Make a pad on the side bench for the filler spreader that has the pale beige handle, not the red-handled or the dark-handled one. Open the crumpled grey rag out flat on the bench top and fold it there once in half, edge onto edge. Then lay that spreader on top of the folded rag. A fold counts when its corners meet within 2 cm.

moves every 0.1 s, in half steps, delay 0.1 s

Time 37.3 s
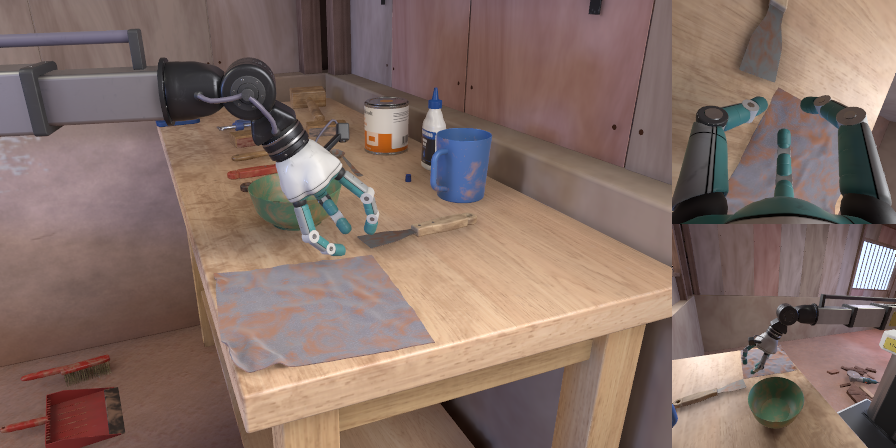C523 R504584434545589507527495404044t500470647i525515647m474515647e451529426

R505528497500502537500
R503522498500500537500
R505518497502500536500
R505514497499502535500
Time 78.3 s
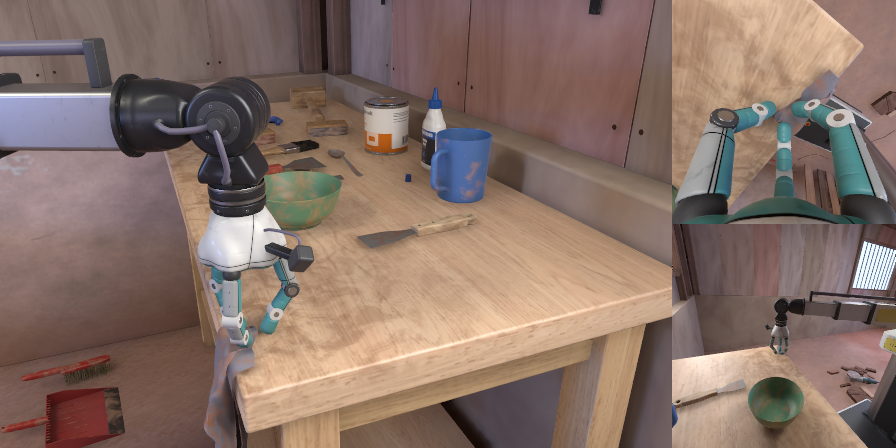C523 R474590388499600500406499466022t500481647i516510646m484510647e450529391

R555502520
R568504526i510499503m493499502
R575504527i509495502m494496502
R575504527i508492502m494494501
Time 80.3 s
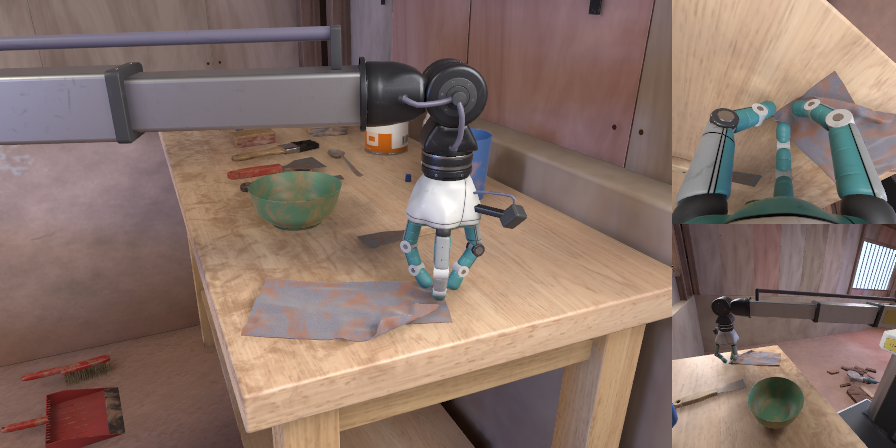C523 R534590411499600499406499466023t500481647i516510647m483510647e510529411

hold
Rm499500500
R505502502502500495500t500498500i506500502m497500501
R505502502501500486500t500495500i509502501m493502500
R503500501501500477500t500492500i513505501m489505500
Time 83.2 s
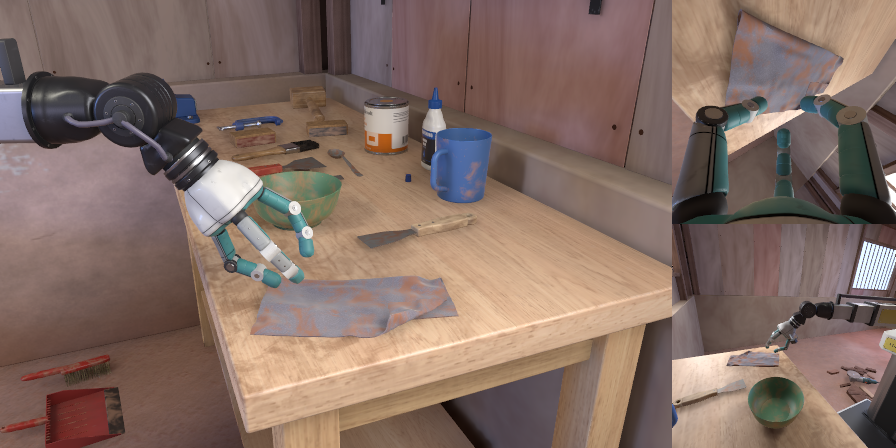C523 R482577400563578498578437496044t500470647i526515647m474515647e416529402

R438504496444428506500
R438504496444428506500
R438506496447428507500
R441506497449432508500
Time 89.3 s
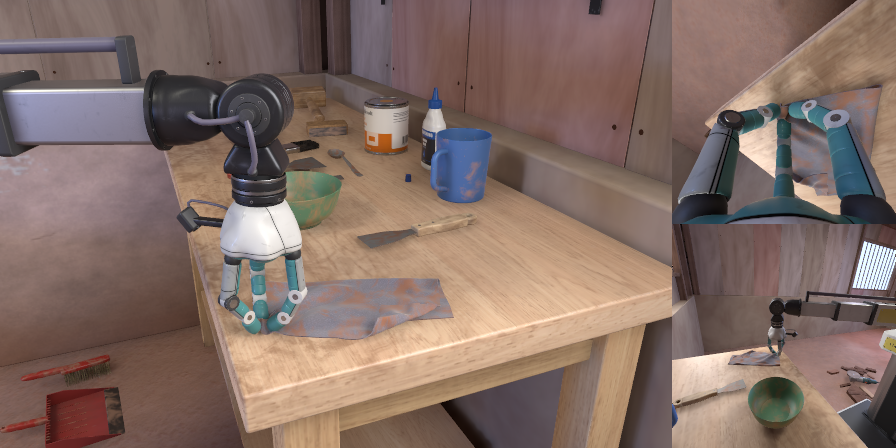C523 R477590392495600495571507570009t500488646i513507646m490505647e454529396

Rt500505500i496498500m505498500
Rt500506500i496498500m505497500
Rt500507499i496497500m506497499
Rt500502499i495497500m501499499
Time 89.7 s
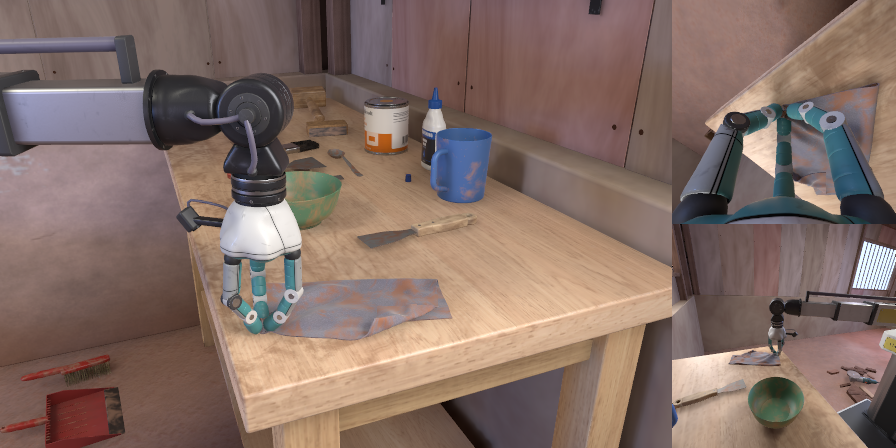C523 R477590392495600495571507570004t500489648i510506647m493504648e454529396

Rt500502498i495497499
Rt500506498i497498499m504497498
Rt500510496i494496496m509495495
R502502499t500512495i491495495m513493494
Ri491494494
hold
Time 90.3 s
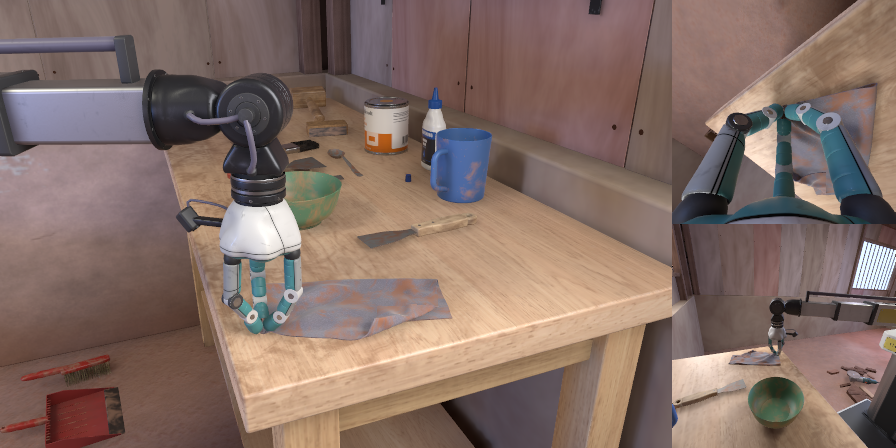C523 R477590392495600495571507570002t500490648i508504647m493504648e454529396

hold
Ri491495495
hold
R500502500501500497500
R500502500505500488500
R500502500511500478500
R497500499514500472500
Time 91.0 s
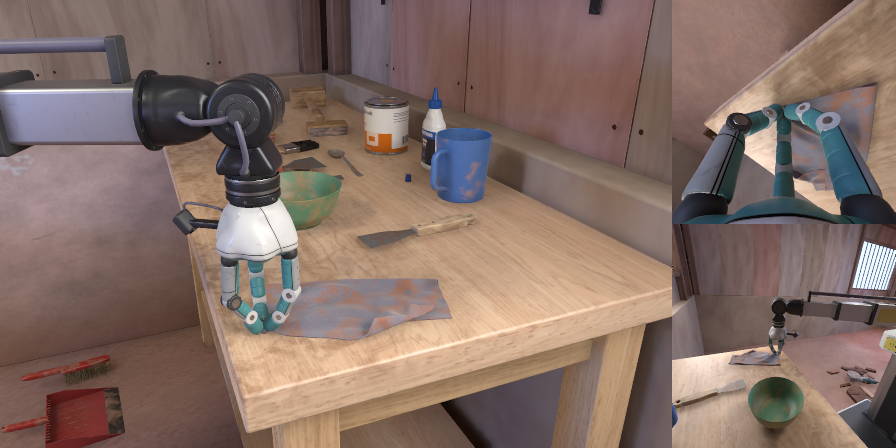C523 R477590392504600498572499570002t500490648i508504647m493504648e449529395

R500494500516500468500m512493493
R501488502517500465500
R499482503516500463500
R498476504513500463500
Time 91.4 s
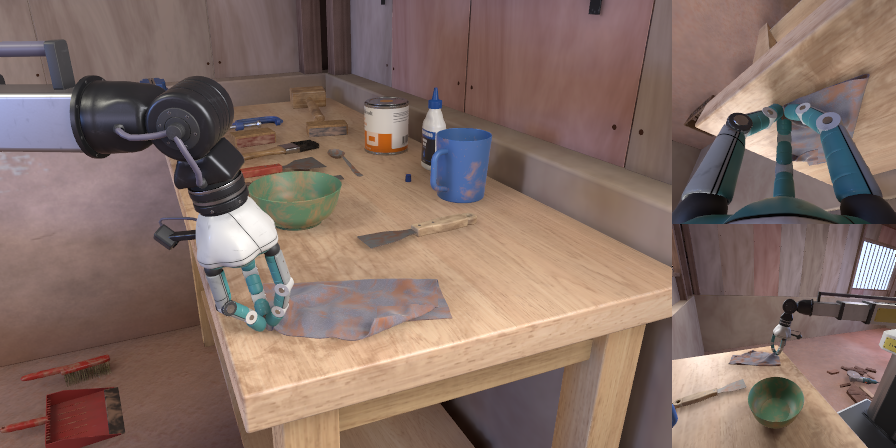C523 R477588392527596510568474568002t500491648i508504647m493504648e435529390

R499470507513500463500
R502466512514500464500
R505460518513500465500
R512458525513500465500
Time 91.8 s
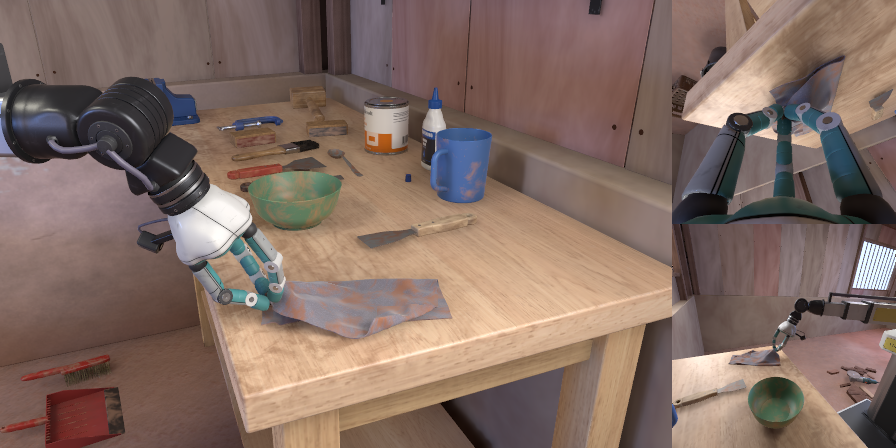C523 R478580395551584518558451565002t500491648i508504647m493505648e422529388

R514462529510500469500
R515472526507500480500
R510484517505500488500
R507492508
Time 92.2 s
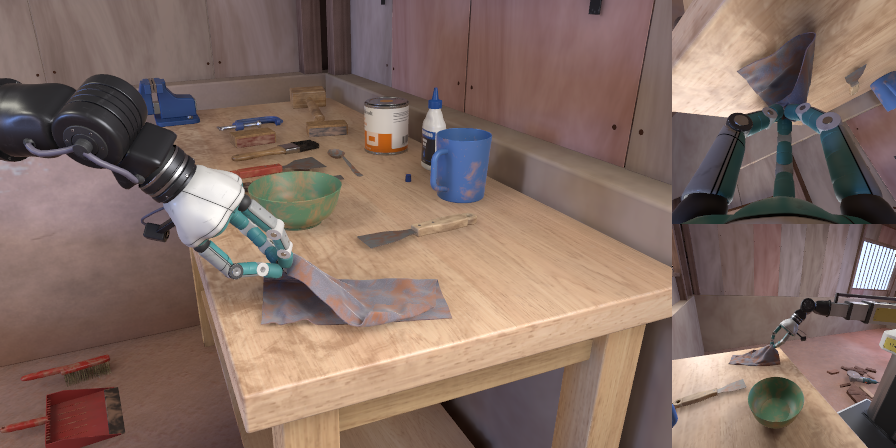C523 R482574400563574523550439561002t500491648i508504647m493505648e417529390

hold
hold
hold
R494490515506498494500
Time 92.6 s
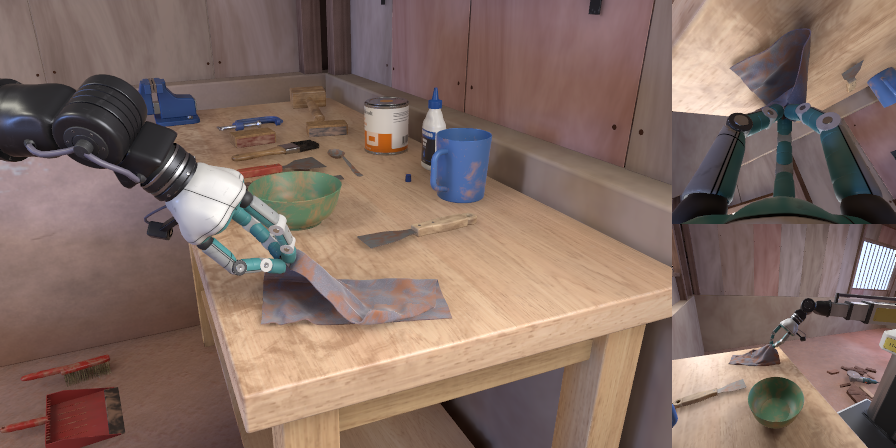C523 R482574401564573523549438561002t500491648i508504647m493505648e417529390

R493480532510496490500
R489476550515494489500
R488476560518494492500
R486480565518494495500
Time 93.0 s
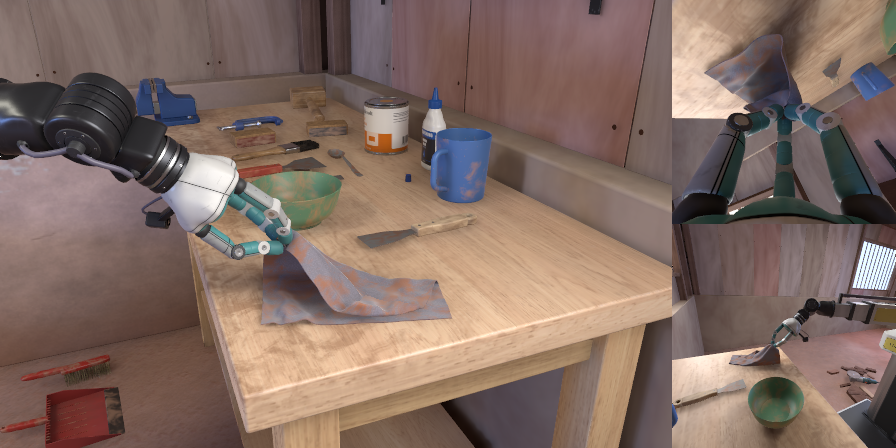C523 R480569410568566532543429556002t500491648i508504647m493505648e413529394

R485486563515494498500
R488492553509496500500
R491496537
R495498519
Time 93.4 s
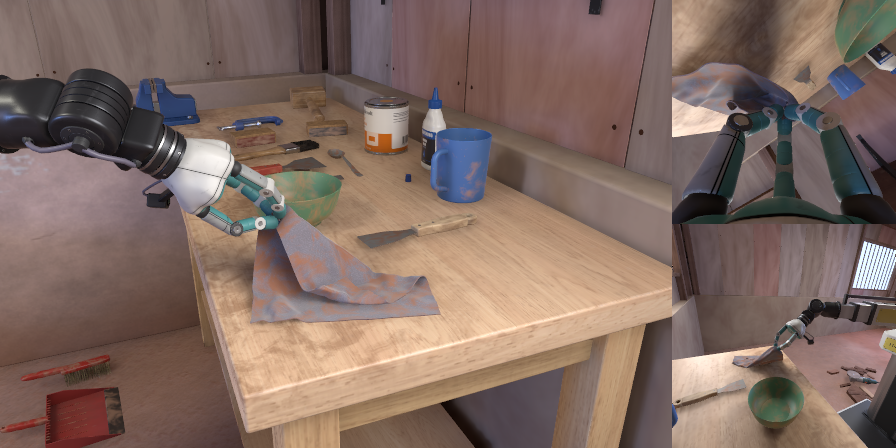C523 R477567422568563538540425552002t500491648i508504647m493505648e410529400

hold
hold
hold
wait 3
R498512497491502505500
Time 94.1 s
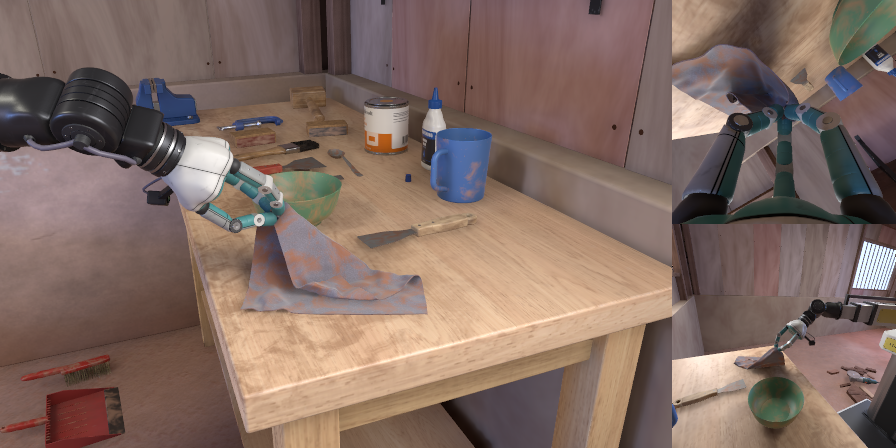C523 R477567422568563539540425552002t500491648i508504647m493505648e410529400

R494526494480506509500
R493536488474508515500
R492540477469510518500
R495540466468510520500
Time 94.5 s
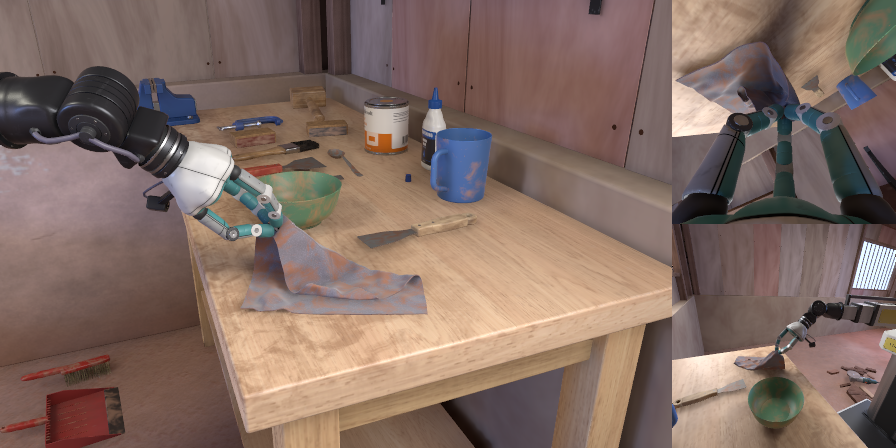C523 R476573420564572526548436560002t500491648i508504647m493505648e412529405

R494538457470508524500
R496536452476506527500
R497532454482504529500
R499524462486502524500
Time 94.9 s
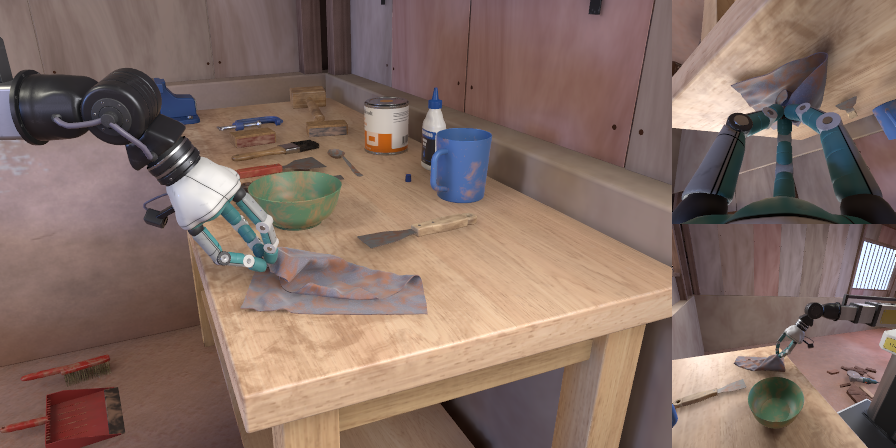C523 R474581410551586508560458568002t500491648i508504647m493505648e419529406

R500518472494502517500
R498510485499500510500
R499504494500500504500
hold
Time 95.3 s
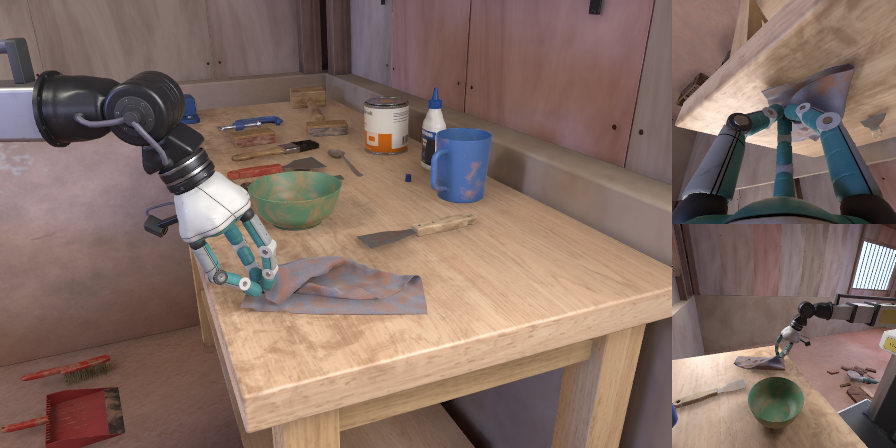C523 R474585405541591504565468569002t500491648i508504647m493505648e423529404

hold
R496506500499500510500
R490512499499500519500
R492516498498500522500
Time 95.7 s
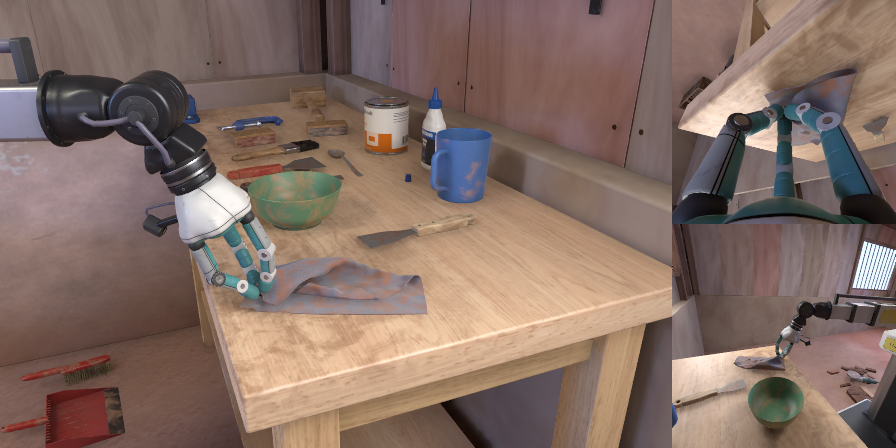C523 R473586405535594503567473569002t500491648i508504647m493505648e426529404

R491514496498500522500
R495508498499500514500
hold
hold
